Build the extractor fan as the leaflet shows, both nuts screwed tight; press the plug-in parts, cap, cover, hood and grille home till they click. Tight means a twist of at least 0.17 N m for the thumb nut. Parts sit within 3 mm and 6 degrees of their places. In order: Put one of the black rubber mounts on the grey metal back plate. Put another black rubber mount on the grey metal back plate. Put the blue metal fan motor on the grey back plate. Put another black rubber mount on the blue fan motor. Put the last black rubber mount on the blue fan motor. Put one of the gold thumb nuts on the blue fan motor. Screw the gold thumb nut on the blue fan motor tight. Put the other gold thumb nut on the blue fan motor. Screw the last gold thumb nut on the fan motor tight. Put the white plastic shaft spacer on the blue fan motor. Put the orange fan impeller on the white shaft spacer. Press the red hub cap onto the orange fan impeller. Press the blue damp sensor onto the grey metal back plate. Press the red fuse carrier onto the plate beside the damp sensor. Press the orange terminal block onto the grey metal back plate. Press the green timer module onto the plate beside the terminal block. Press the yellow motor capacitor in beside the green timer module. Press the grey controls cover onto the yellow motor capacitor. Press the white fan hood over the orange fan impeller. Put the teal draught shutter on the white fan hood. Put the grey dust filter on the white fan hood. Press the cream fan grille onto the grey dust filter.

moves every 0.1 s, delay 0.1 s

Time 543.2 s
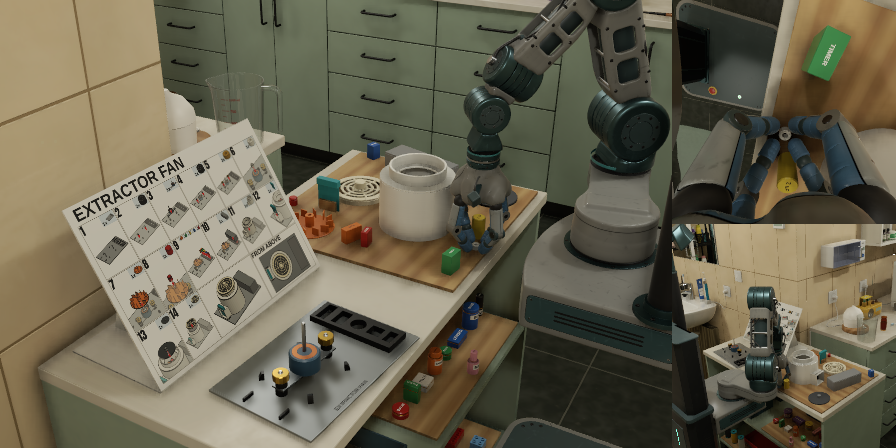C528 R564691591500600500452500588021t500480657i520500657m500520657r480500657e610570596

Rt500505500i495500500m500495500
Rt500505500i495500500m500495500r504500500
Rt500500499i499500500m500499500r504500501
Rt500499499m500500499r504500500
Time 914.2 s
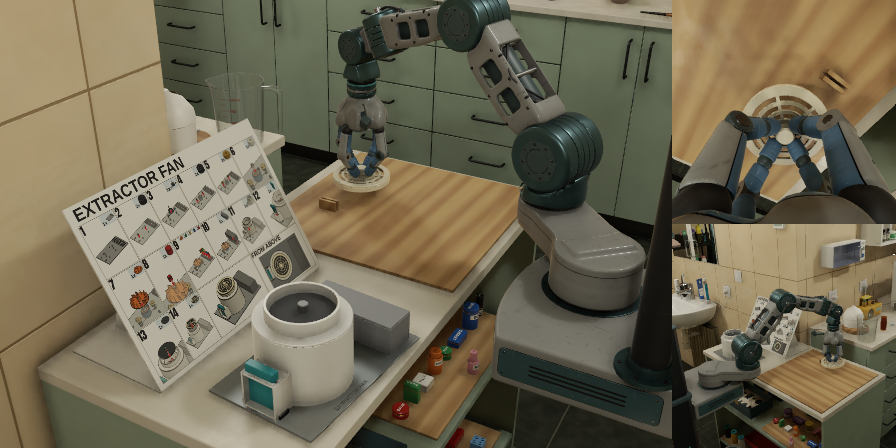C528 R512677648500600500426500567018t500481657i521500657m500519657r483500655e558588600

R509477464t500508496i485500493m500486493r507500497
R509478464499500500500t500509495i484500492m500484492r509500496
R508478463t500510495i483500492m500483491
R505482462499499500500
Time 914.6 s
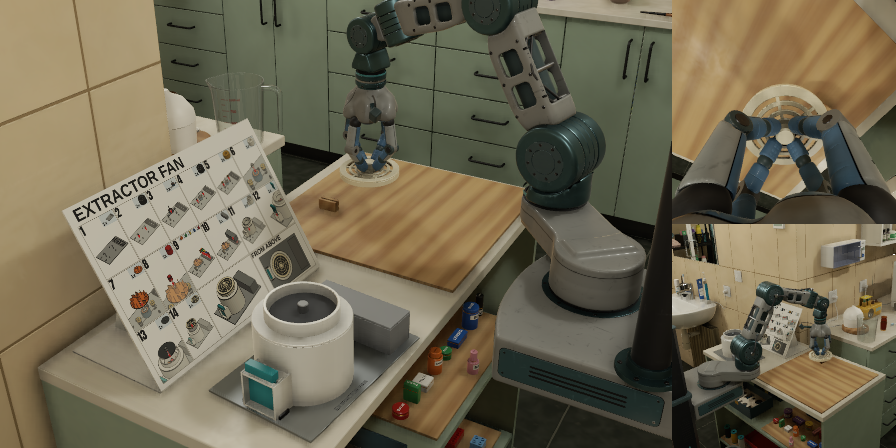C528 R516667633500600501426499567018t500482657i521500657m500519657r483500655e566578588

R502488460499498499500
R500490458499497499500
R500491458499497500500
R500491459499497500500
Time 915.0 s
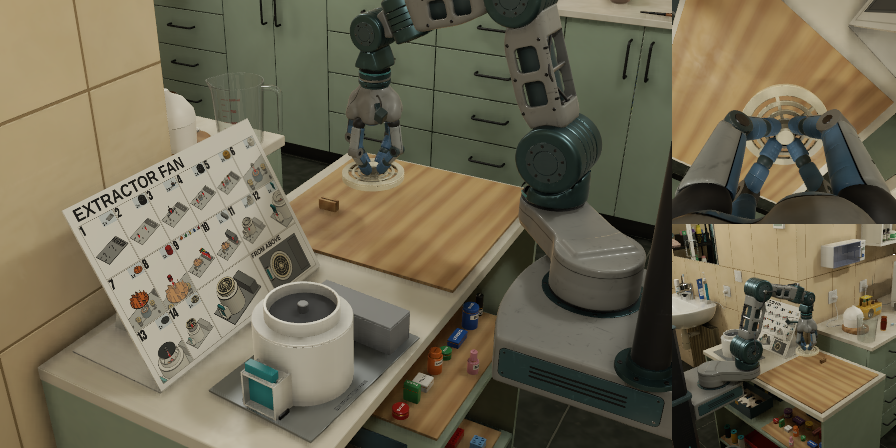C528 R516661615500600501424499564018t500482656i521500657m500519657r483500655e572572578

R500491459499497500500
R500491459499497499500
R501491459499497499500
R500491459500497500500
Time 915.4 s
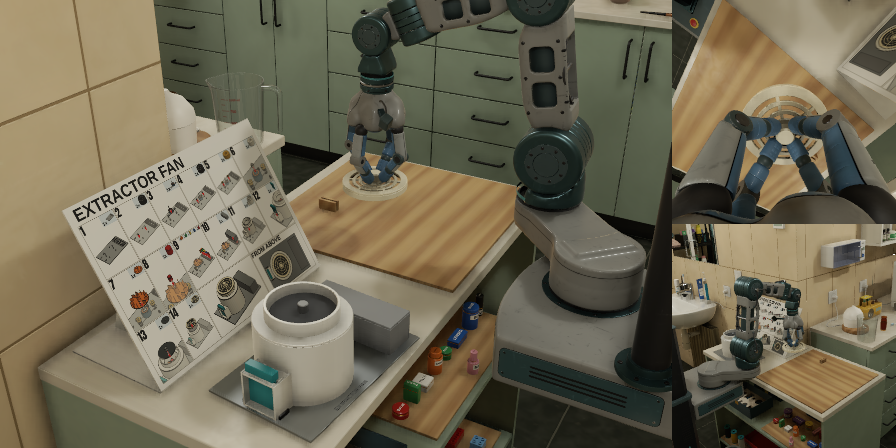C528 R517658597500600500421500561018t500482656i521500657m500519657r483500655e578569570

R500491459500497500500e514498491
R500491459499497500500t500508496i484501492m500485492r507500497
R501490460499497500500t500509496i483501491m500483491r508501496
R500491459499497499500
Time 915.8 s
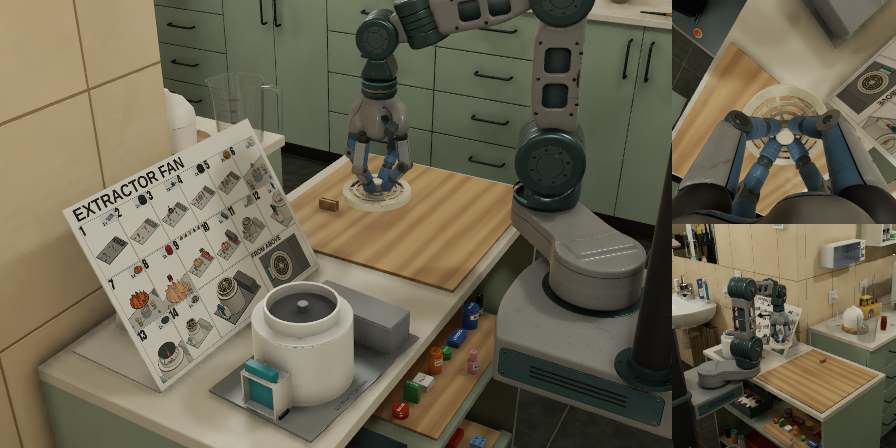C528 R517654580499600501418499558018t500482656i521500657m500519657r483500655e584568565

R500491458499497499500
R500491459499497500500i483501492
R498491460499498500500
R491495459
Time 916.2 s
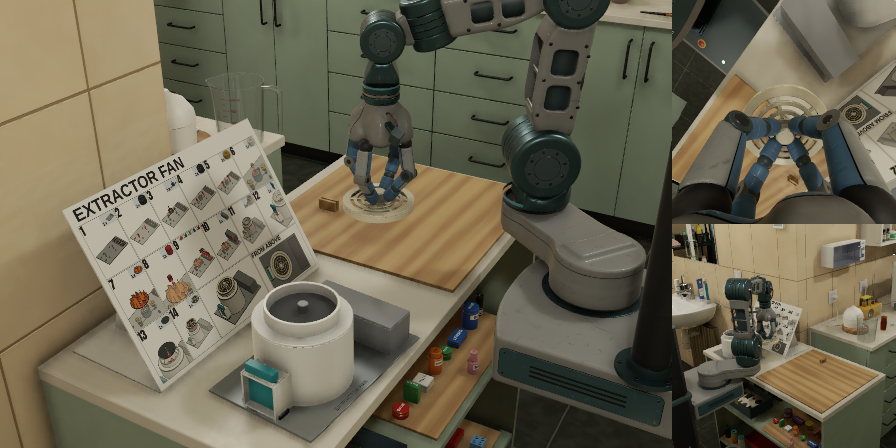C528 R517650562499600501416499554018t500482657i521500657m500519657r483500655e587568563

R484498459
R480500459500499500500
R479499459
R480499459
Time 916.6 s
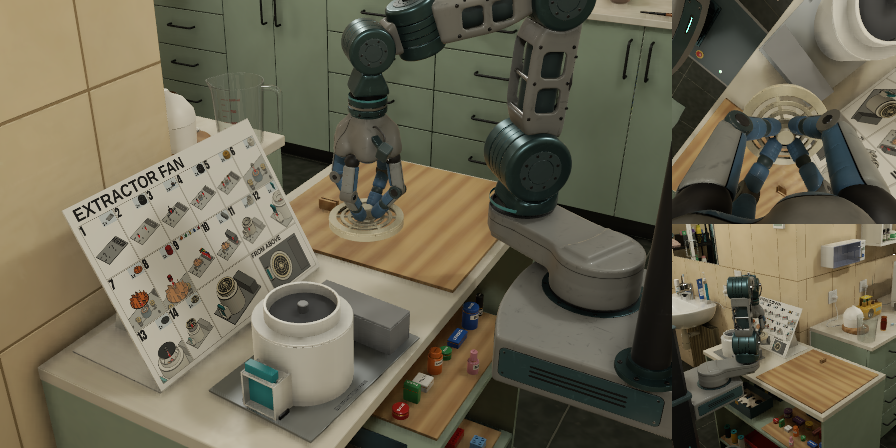C528 R510649544500600501415499553018t500482657i521500657m500519657r483500655e580568560

R480499459
R480500459
R480500460
R480500460t500507497i485501493m500485492r506501498
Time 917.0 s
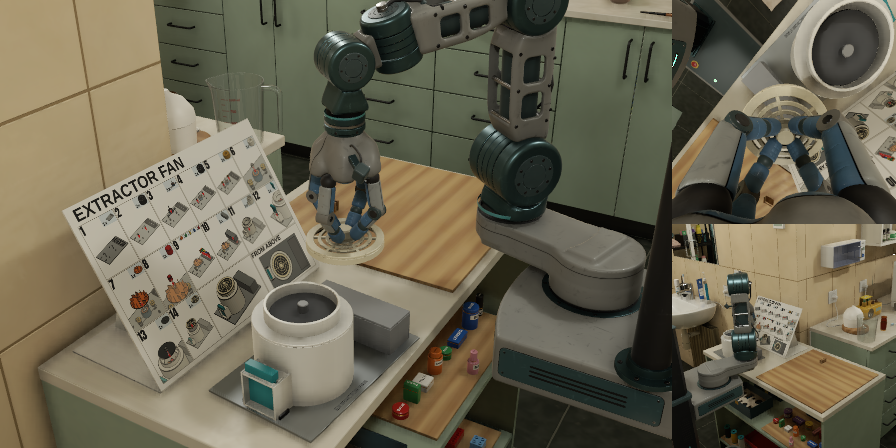C528 R501649526500600501415500553018t500482657i521500657m500519657r483500655e568568554

R480500459t500506497i487501493m500487493r504501498
R480500458i487501494m500488494r503501499
R480500460i487501494m500487493r504501498
R485503471i487501494r505501498
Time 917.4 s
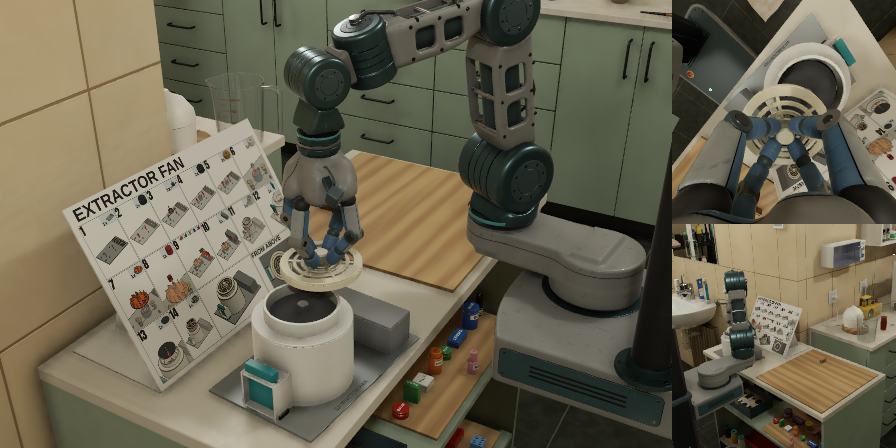C528 R492649509500600501415500553018t500482657i521500657m500519657r483500655e556569544

R489506483t500506498i488501495m500488494r504501499
R491508489t500507497i486501493m500486493r505501498
R492508490t500506497i487501494m500488493r504501498
R495505493i487501494m500488494r504501498
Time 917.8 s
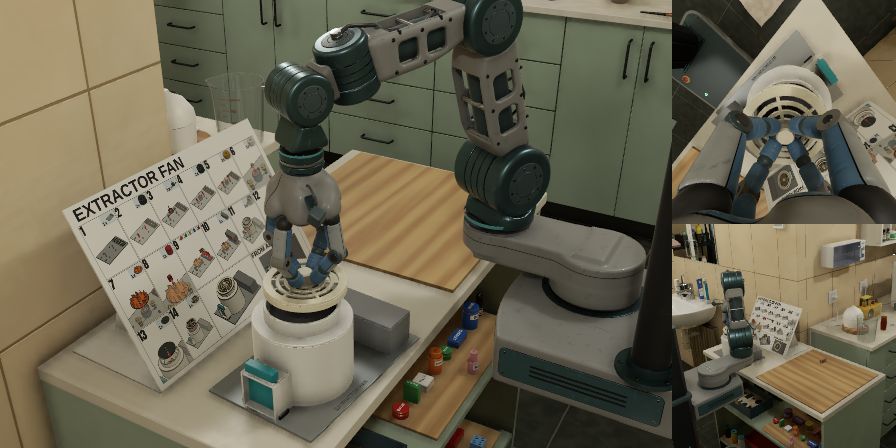C528 R487651501500600501415500553018t500482657i521500657m500519657r483500656e549571537

Ri487501494r504501498
hold
hold
hold
hold
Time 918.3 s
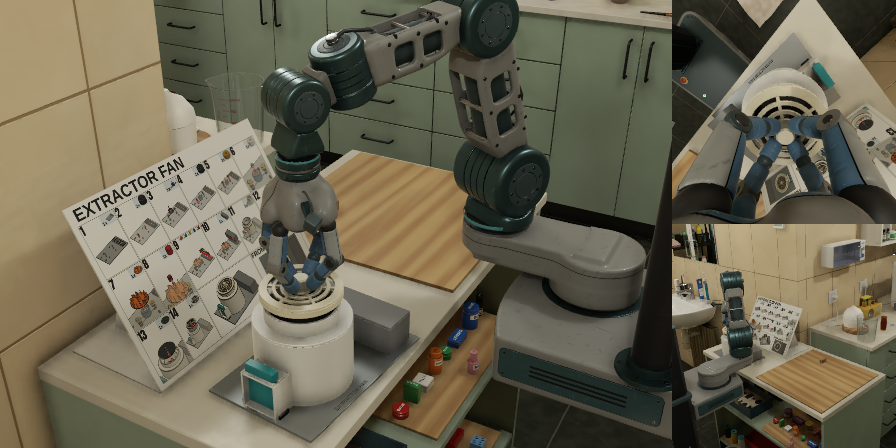C528 R487652500500600500415499553018t500482656i521500657m500519657r483500655e547571536

R500502500
R500503500
R500503500
R500503500
R500503500
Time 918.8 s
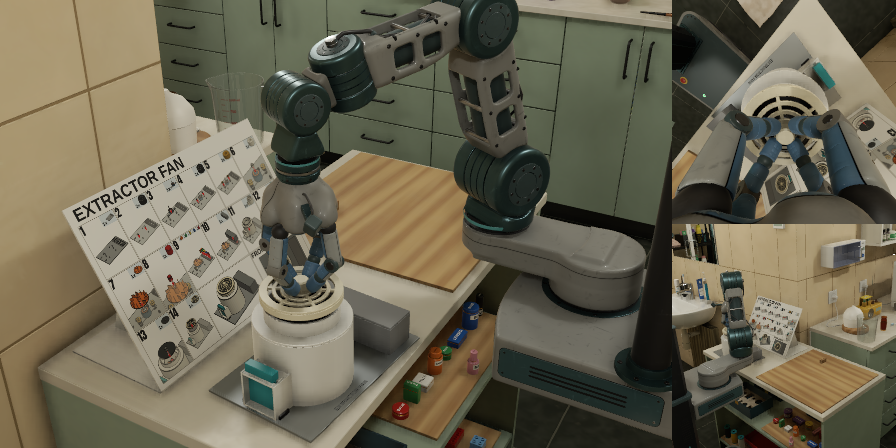C528 R487653500500600500415499553018t500482656i521500657m500519657r483500655e547571536

R500503500
R500502500
R500501500
R500501500
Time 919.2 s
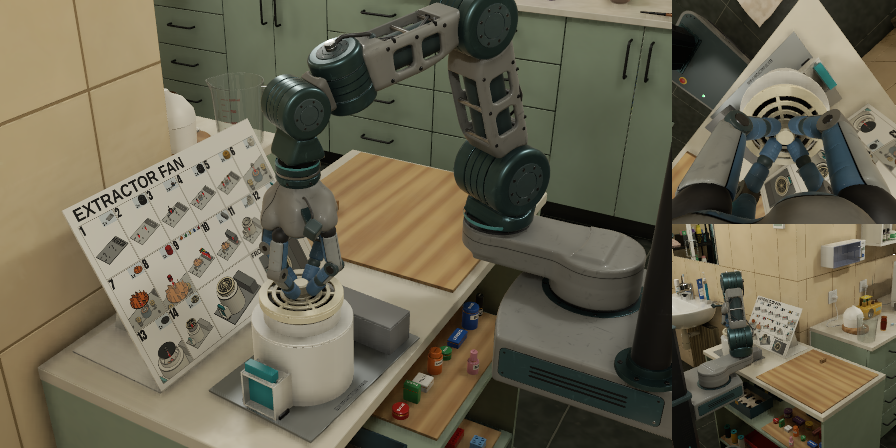C528 R487655500500600500415499553018t500482656i521500657m500519657r483500655e547571536

hold
R500501500
R500502500
hold
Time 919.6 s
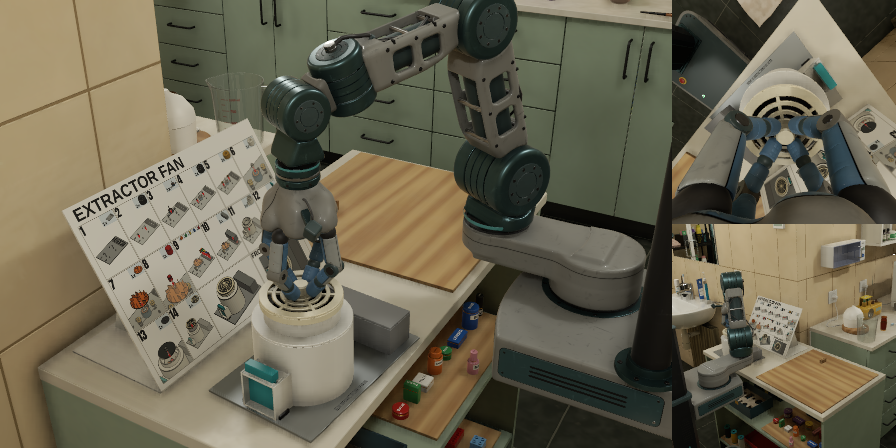C528 R487655500500600500415499553018t500482656i521500657m500519657r483500655e546571536

R500501500
R500501500
R500501500t500505498i487501494m499488494r504501498
R500501500i487501494m499488494r504501498
